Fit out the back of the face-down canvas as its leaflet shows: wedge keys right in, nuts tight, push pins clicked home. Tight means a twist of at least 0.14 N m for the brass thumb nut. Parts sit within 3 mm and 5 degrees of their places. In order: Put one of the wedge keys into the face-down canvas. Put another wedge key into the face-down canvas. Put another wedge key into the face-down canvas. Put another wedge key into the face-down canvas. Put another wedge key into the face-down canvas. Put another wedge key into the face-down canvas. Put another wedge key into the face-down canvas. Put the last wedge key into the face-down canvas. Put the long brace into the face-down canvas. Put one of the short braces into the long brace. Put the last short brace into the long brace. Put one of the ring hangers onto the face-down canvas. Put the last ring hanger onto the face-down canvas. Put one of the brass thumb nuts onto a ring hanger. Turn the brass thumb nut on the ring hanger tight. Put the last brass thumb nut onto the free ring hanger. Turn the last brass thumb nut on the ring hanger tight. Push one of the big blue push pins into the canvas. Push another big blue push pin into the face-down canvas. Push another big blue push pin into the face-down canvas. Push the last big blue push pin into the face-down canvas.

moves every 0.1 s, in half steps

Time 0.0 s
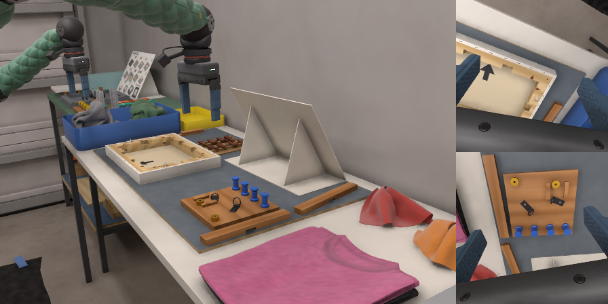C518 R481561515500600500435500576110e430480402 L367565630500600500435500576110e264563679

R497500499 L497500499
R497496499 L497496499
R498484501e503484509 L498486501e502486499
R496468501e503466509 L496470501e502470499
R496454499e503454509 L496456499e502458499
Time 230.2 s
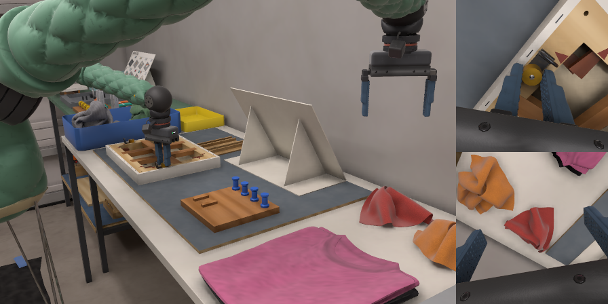C518 R585556477501600500402500518110e507476378 L441620598500600500423500563022e335540666

L498500501500562500503
R496500499
L498502501500504500500
hold
hold
L496500499
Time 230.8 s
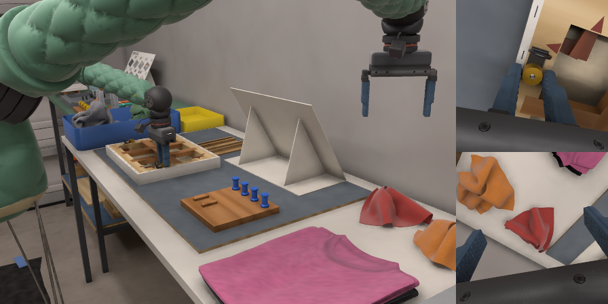C518 R585556477501600500402500518110e507476378 L441620598500600500443500582025e336538666

hold
hold
hold
L498490501
L501478497500500500507
L523468481500496500500
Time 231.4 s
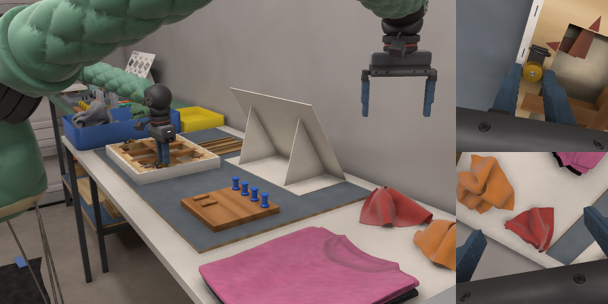C518 R585556477500600500402500518110e507476378 L441618598500600500443500582025e336537666

L550466461500490500500
L572474447500484500500e615498476
L587482439500478500500e627500469
L588492437500478500500
L589496434500478500500
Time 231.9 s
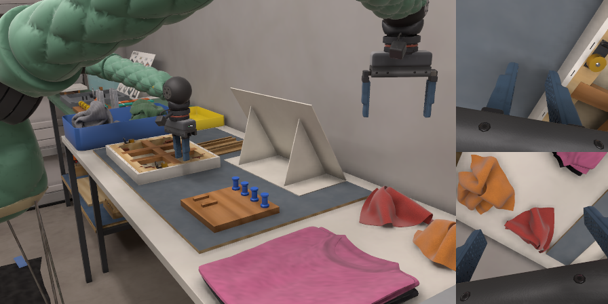C518 R586556477500600500402500518110e507476378 L461612585500600500431500572032e360536661

L590496432499478498500
L586498433499480498500
L587500435499480498500
L589502434499480498500
L585504435500480500500e609510431
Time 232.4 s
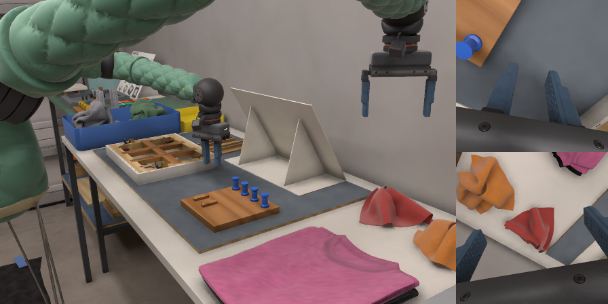C518 R585556477501600500402501518110e507476378 L486611567500600499418500557032e388540648

L577506443502480499500e600512430
L562508454501486497500e580514439
L542512468499492498500e559520451
L518508485
L501502496
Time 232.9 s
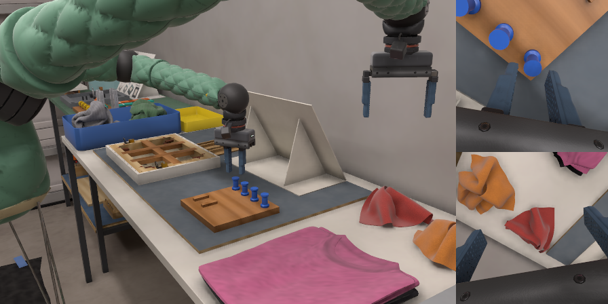C518 R586556477500600500402500518110e507476377 L501614556499600500412500548032e402541638

hold
hold
hold
hold
L502504499
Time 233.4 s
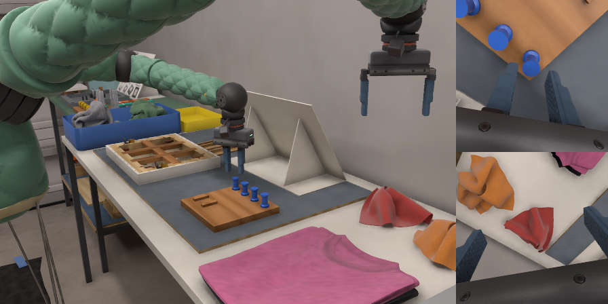C518 R585556477501600500402501518110e507476377 L500613556500600500412500548032e402541638

hold
L500502500
hold
hold
hold
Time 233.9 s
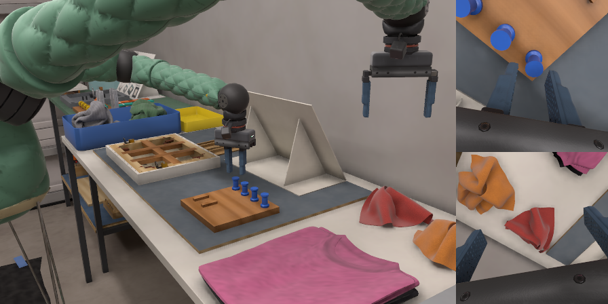C518 R586556477500600500402500519110e507476377 L501614556500600500412500548032e403541637

L494518502
L493538505
L494548502
L498544501
L498532501
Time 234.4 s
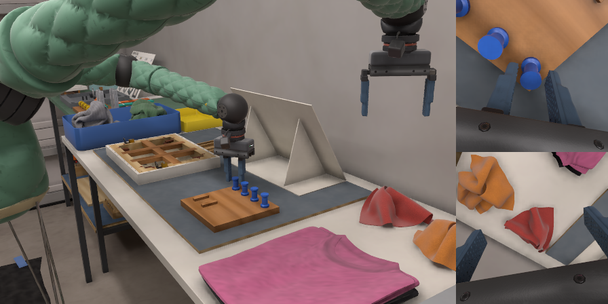C518 R585556477501600500402501518110e507476377 L500622556500600500412500548032e402546637

L498516501
L498504501
hold
L496500501501500497468
hold
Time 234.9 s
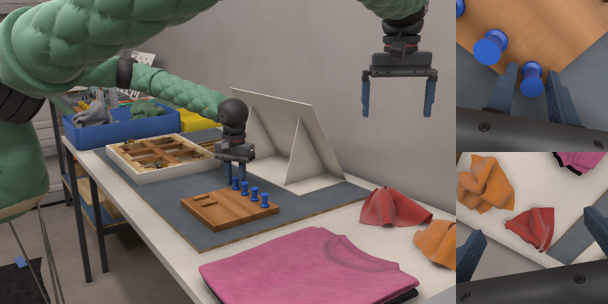C518 R586556477500600500402500518110e507476377 L500624556500600500412500548032e402547637

L496500501500500500500
hold
L498500501
hold
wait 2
L496500499
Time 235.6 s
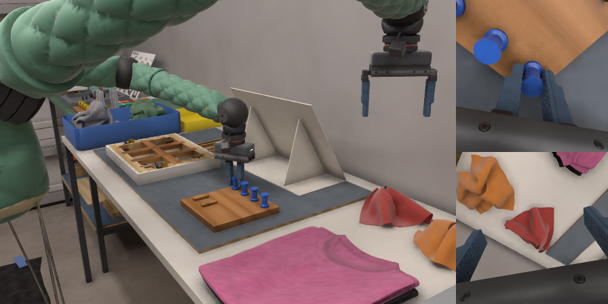C518 R586556477501600500402500518110e507476377 L500624556500600500412500548021e402547637

L496498499
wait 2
L496500499
hold
L496496499
L496476499
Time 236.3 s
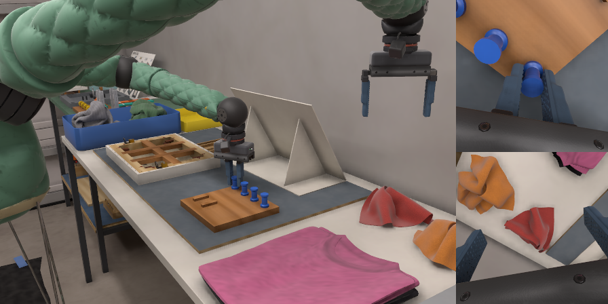C518 R585556477501600500402501518110e507476377 L500624556500600500412500548021e402546637

L494452506
L479442542
L461448580
L447462608
L442480612
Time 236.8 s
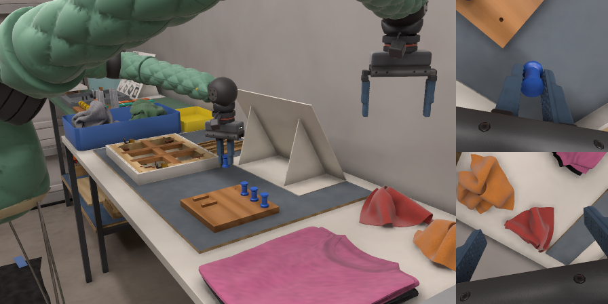C518 R585556477501600500402501518110e507476377 L492611574501600500412501548021e390539647

L443490618
L444498618
L444502622
L445504620500502500500e432496529
L448504614e435490525
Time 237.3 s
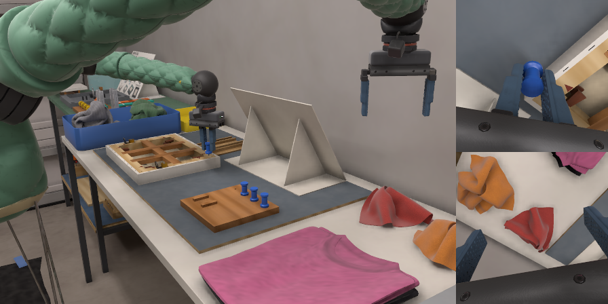C518 R585556477501600500402501518110e507476378 L477610605501600500413501549021e365537659

L444502618e433496522
L443500618e437498518
L441500621
L441502619
L442500623
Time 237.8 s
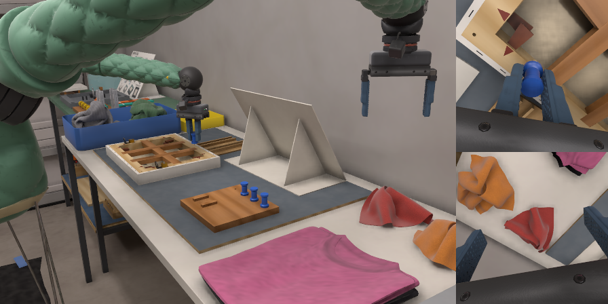C518 R585556477501600500402501518110e507476378 L463610637501600499413501549021e341534666

L443502620
L443502620
L444502616e461496503
L443502620e469492503
L443502618502502499500
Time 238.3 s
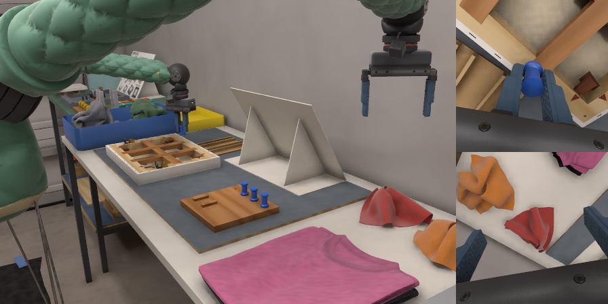C518 R585556477501600500402500518110e507476378 L448610669501600499413501549021e323533668

L442502616
L444502616
L447508608
L457514588
L469514562
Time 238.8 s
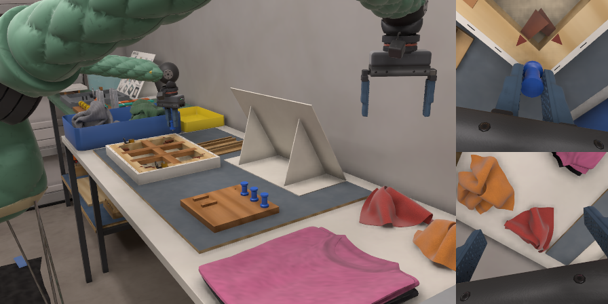C518 R585556477501600500402500519110e507476378 L435612696501600499413501550021e312534668

L484510533
L493504511
hold
hold
L499510498
L501518496
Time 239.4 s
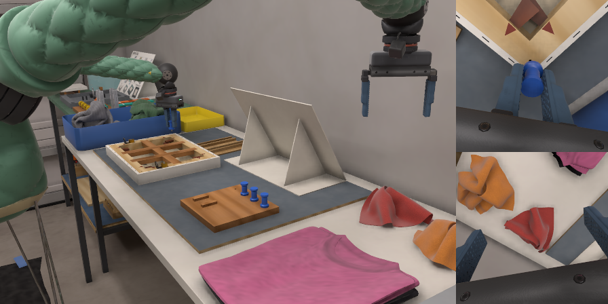C518 R585556477500600500402500518110e507476378 L434613698501600500413501550021e311534668

L499518496e532506501
L497512499e528502501
L498508501
L496508499
L496506499
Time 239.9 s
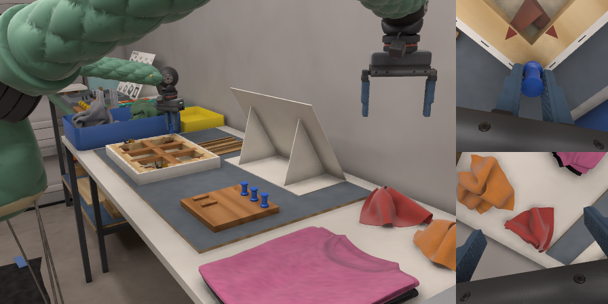C518 R585556477501600500402500518110e507476378 L435616698501600500413501550021e312535668

L496506501
L498506501
hold
hold
hold
L497506499
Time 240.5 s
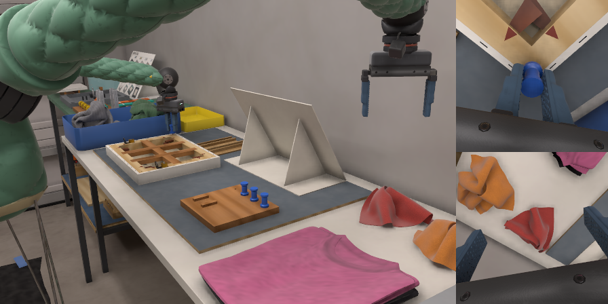C518 R585556477500600500402500518110e507476378 L435617698501600500413501550021e312535668

L497512499
L497516499
L497518499
L497518499
L496518499
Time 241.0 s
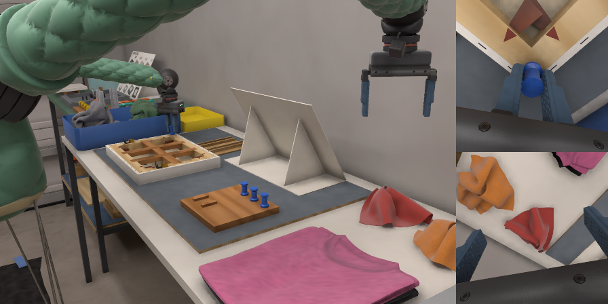C518 R585556477501600500402500518110e507476378 L435618698501600501413500550021e313535668

L496518499
hold
hold
hold
L497506499500500500514
L497502499500500500507
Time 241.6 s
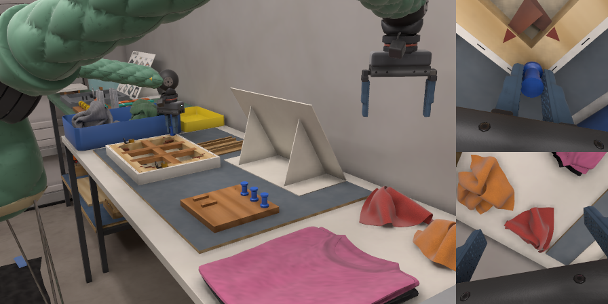C518 R585556477500600500402500519110e507476378 L435619698501600500413500550021e313536668

hold
hold
hold
hold
hold
hold
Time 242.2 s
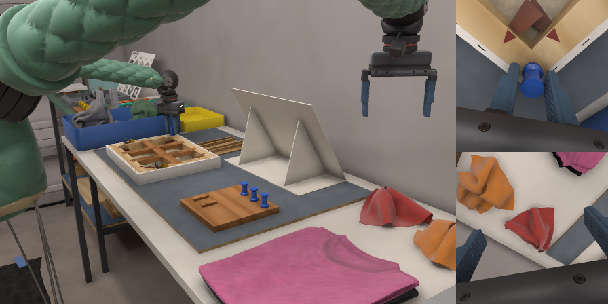C518 R585556477501600500402500518110e507476378 L435619698501600500413500550028e313536668

L496468501
L500438494500500500504
L518436455
L538460410e546484503
L551480388
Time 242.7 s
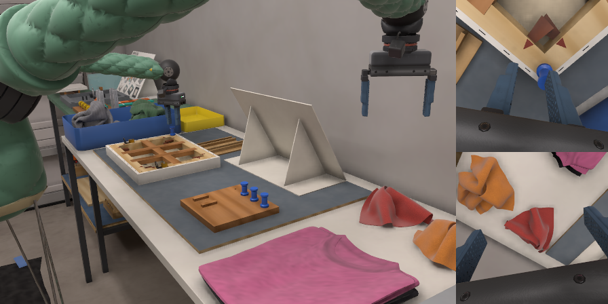C518 R585556477501600500402501519110e507476378 L439608689501600500413501550032e314531668

L554490383
L553498381
L552500379
L552502379498500501500e585506495
L553500381e593504492
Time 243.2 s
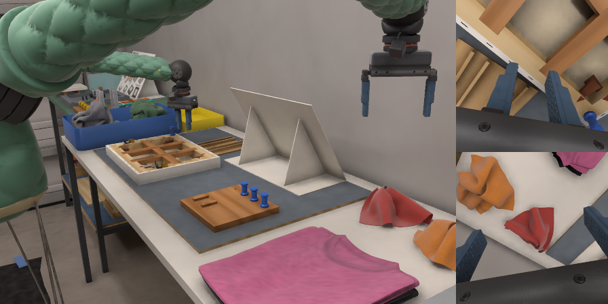C518 R585556477500600500402500518110e507476378 L454607657500600500413500550032e327532668

L553500381e594506490
L551502382e599510486
L552502384
L553500381
L551500382
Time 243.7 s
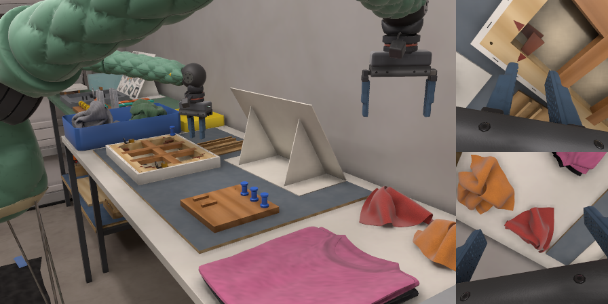C518 R586556477500600500402500518110e507476378 L469607626500600500413500550032e347533665

L551500382
L553500381e614510463
L553500381e615506459
L553500381500498500500
L552500384
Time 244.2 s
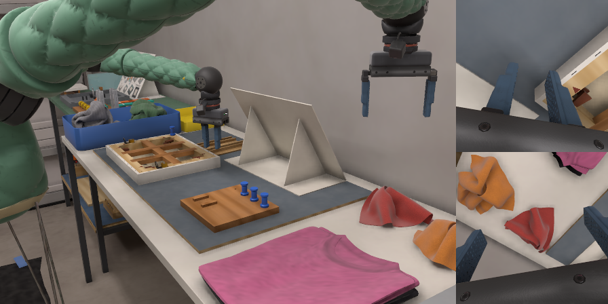C518 R586556477500600500402500519110e507476378 L483606594500600500413500549032e373534656

L550500384
L551500382
L551502382
L550506384
L548516390
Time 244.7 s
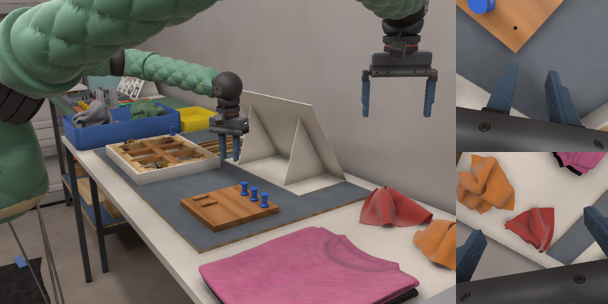C518 R586556477500600500402500519110e507476377 L498607563500600500413499549032e398537642

L541522402
L532528425
L521528446
L509518471
hold
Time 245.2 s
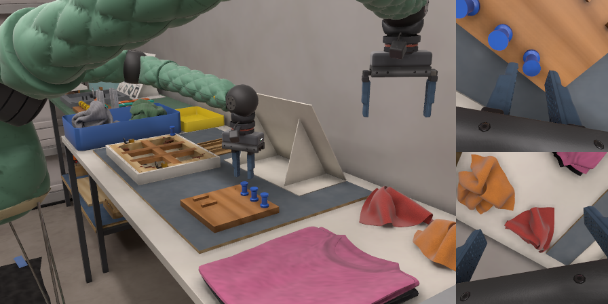C518 R586556477501600500402500518110e507476377 L507613545500600500413499549032e411541630

hold
hold
L497522503
L498542505
L499552504
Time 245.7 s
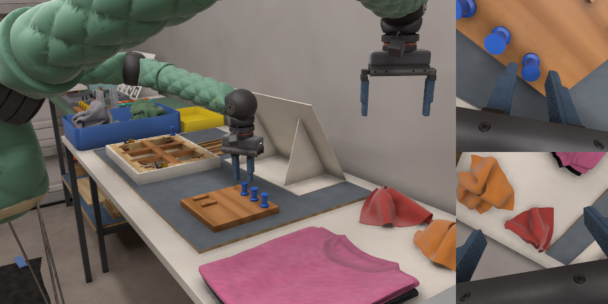C518 R585556477501600500402501519110e507476377 L506617545500600500413500549032e411544630

L501544502
L498532501
L496516501
L496504501
hold
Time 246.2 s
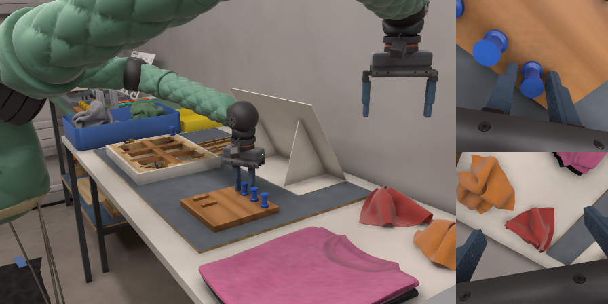C518 R586556477500600500402500519110e507476377 L507625546500600500413500549032e411547629

hold
hold
L497500499500500500468
hold
hold
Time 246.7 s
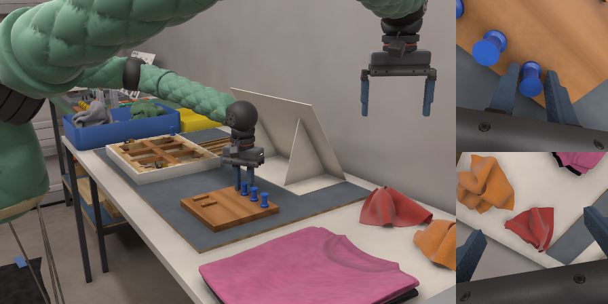C518 R585556477501600500402501518110e507476377 L506624546500600500413500549029e411547629

hold
hold
hold
hold
hold
L496480501
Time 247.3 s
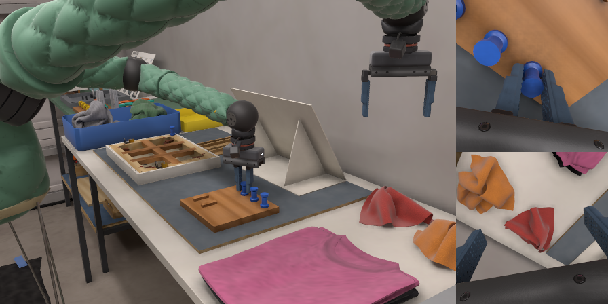C518 R585556477501600500402501518110e507476377 L507624546500600500413500549021e411547629

L494458506
L484444538
L471452572
L462460601
L455474612
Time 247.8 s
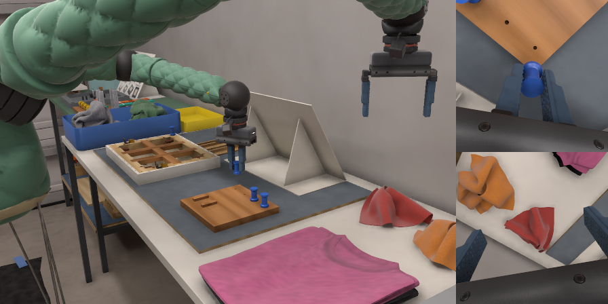C518 R586556477501600500402501518110e507476377 L501612562500600500413500549021e401540639

L455486616
L456496615500502500500e447494536
L459500617
L459502617
L459504612
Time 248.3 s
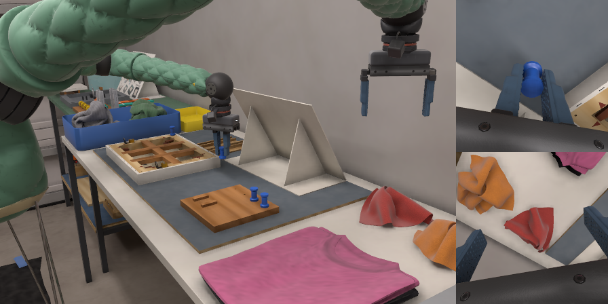C518 R585556477501600500402501518110e507476377 L489610592500600500413500550021e380537653

L459504612
L459504612
L461508605
L468512584
L476514557
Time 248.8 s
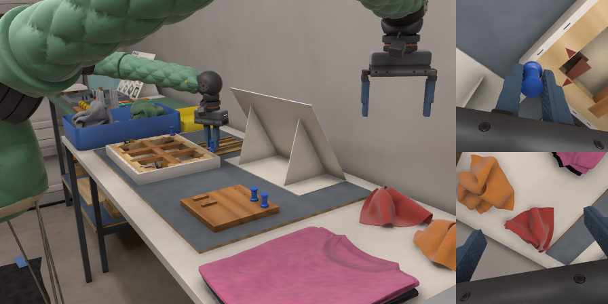C518 R585556477501600500402501519110e507476377 L480612618500600500413500550021e361537661

L487508530
hold
L498502501
hold
hold
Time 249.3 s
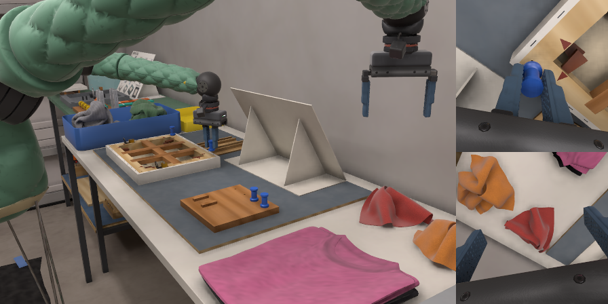C518 R586556477500600500402500518110e507476378 L480613621500600500413500550021e359537661

hold
L496506499
L496514499
L497516499
L497512499
L497510499
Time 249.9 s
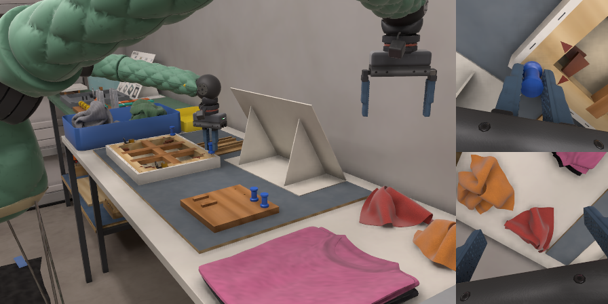C518 R585556477500600500402500518110e507476378 L480616621500600500413500550021e359538661

L498508501
L498506501
L496506501e523504492
Le523502492
hold
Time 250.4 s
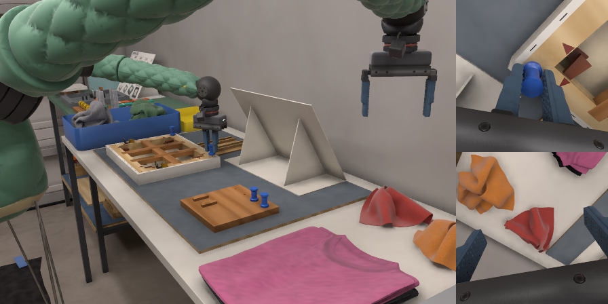C518 R585556477501600500402500518110e507476378 L480617621501600500413501550021e359538661

hold
hold
L496508499
L496514499
L496518499
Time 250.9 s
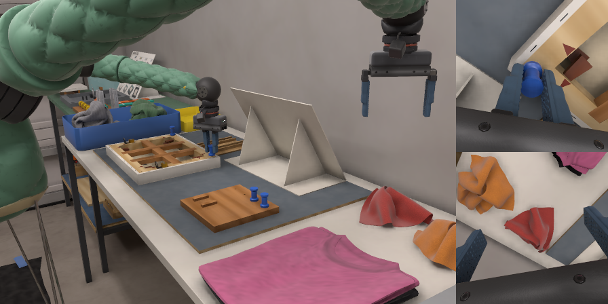C518 R585556477501600500402500518110e507476378 L480618621501600500413500550021e360539661

L496518499
L496520501
L496520501
hold
L496514499
hold
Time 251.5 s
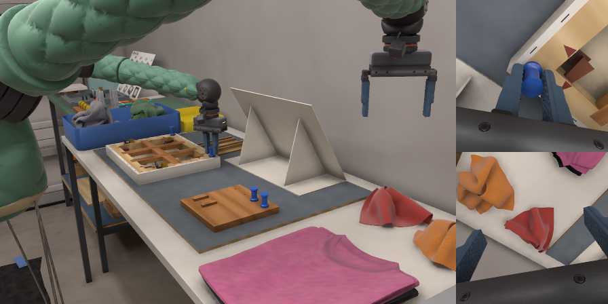C518 R585556477501600500402500518110e507476378 L480619621500600500413500550021e360539661

hold
L496508499500502500515
L496502499500502500507
L496502499500500500500
hold
hold
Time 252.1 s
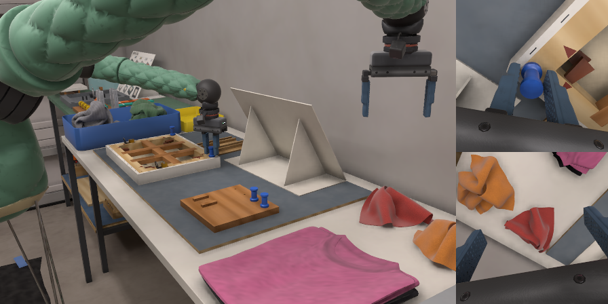C518 R586556477500600500402500518110e507476378 L480619621500600500413500550028e360539661

hold
hold
hold
hold
L498466501
L500436494500500500504
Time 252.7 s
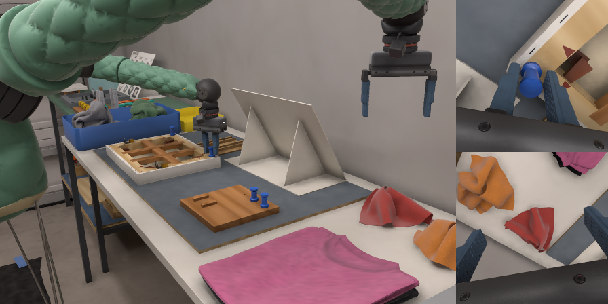C518 R586556477500600500402500518110e507476378 L479617621500600500413500550028e359538661

L514434457
L529460415
L540480392e597496463
L541492388
L540498386
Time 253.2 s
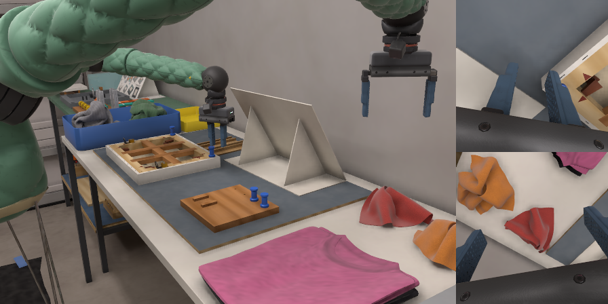C518 R586556477500600500402500518110e507476378 L488607600500600500413500550032e373534656

L540498386
L540498386500498500500
L539498384
L540500386
L540502386
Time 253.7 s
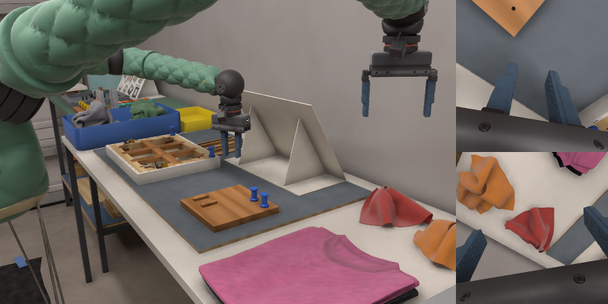C518 R586556477500600500402500518110e507476377 L499606569500600500413499549032e395536644

L541504383
L539508388
L537518395
L532524410
L522528431
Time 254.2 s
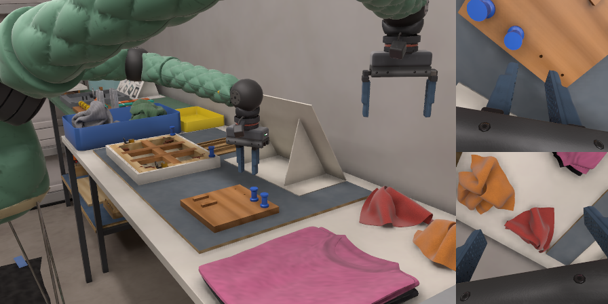C518 R586556477500600500402500518110e507476377 L510610541499600500413499549032e415539626

L514526450
L506518475
hold
hold
hold
